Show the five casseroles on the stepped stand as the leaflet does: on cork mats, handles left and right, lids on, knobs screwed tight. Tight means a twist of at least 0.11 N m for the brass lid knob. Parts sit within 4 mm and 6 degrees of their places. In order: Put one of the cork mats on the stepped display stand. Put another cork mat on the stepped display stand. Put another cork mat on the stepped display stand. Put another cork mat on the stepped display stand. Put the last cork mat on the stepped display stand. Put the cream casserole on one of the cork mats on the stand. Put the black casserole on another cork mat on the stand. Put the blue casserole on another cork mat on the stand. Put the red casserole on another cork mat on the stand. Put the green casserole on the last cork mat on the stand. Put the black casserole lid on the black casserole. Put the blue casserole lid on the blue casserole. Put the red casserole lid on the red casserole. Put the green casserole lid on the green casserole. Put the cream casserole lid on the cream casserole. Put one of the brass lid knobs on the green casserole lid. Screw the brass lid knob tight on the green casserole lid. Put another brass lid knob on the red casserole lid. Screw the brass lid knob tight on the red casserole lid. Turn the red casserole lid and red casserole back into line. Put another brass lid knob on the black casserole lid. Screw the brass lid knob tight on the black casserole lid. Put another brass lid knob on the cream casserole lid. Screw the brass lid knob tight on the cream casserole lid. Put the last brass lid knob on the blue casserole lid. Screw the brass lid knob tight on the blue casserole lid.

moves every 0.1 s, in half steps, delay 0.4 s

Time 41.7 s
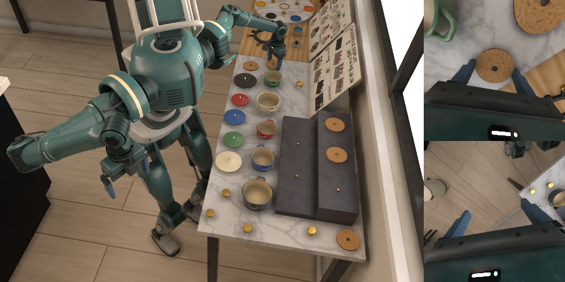C548 R443721402500600501567499574110e377699410 L581806653501600500457500590079e517721628

L500506500500500500497
L500506500500500500497
L500506500500500500497
L500506502500500500497
L500506502500500500497
L500506502500500500497
L500498502500500500497
L500484502500500500497
L502464500500500500497
L500446500500500500497
L501432496500500500497
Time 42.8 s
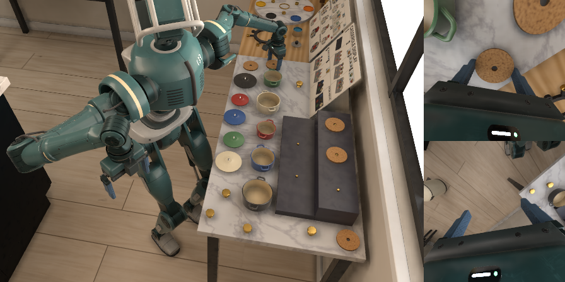C548 R443721402500600501567499574110e377699410 L581806653501600500457500590078e517721628

L501418494500500500497
L504416478500502500497
L506428452500506500497e479474505
Re500498500 L508452426500510500497
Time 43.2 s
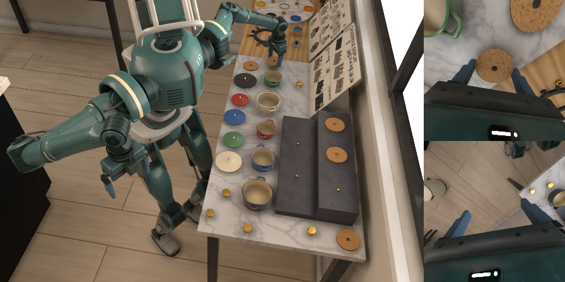C548 R444721402500600501567499574110e377699410 L582798653501600500457500590078e515717629

L509478414500512502497
L510494406498514502497
L512502403498514500497e510502500
Re500502500 L513502401500514500497e514504498
